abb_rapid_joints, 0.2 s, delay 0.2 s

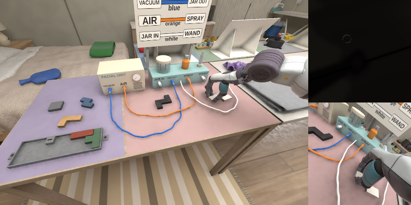R joints 141 91 -111 123 -113 51 -148, 634 -453 822, 2 0 -100, 99 13 2, 22, tips 21 36 153, 29 78 155, 6 79 154. L joints 103 58 -37 63 103 -108 -77, 760 560 932, 0 -2 -100, -8 100 -2, 66, tips 21 -15 153, 30 -101 155, 5 -102 155. Torso joints 280. Camera 257 -24 1233, 70 -21 -69, -29 -96 0
T_ROB_R: MoveAbsJ [141.5,91.3,-111.2,122.8,-112.6,51.2,-147.9], vmax, fine, tool0;
T_ROB_R: g_MoveTo 21.8;
T_ROB_R: Set_thumb [21.0,36.0,153.0];
T_ROB_R: Set_index [29.4,77.9,154.6];
T_ROB_R: Set_middle [5.6,78.6,154.4];
T_ROB_L: MoveAbsJ [102.7,57.9,-37.3,62.7,103.1,-107.8,-77.2], vmax, fine, tool0;
T_ROB_L: g_MoveTo 66.3;
T_ROB_L: Set_thumb [21.4,-14.5,153.4];
T_ROB_L: Set_index [29.8,-101.0,154.8];
T_ROB_L: Set_middle [5.4,-101.5,154.5];
Set_torso [279.6];

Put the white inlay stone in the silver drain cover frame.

T_ROB_R: MoveAbsJ [140.8,89.0,-110.8,123.5,-115.5,52.3,-142.2], vmax, fine, tool0;
T_ROB_R: g_MoveTo 7.3;
T_ROB_R: Set_thumb [22.5,52.0,148.9];
T_ROB_R: Set_index [29.2,67.2,151.6];
T_ROB_R: Set_middle [5.9,73.1,152.4];
T_ROB_L: MoveAbsJ [102.6,57.9,-37.3,62.7,103.2,-107.8,-77.2], vmax, fine, tool0;
T_ROB_L: g_MoveTo 66.1;
T_ROB_L: Set_thumb [21.2,-15.0,153.4];
T_ROB_L: Set_index [29.8,-100.6,154.8];
T_ROB_L: Set_middle [5.5,-101.7,154.5];
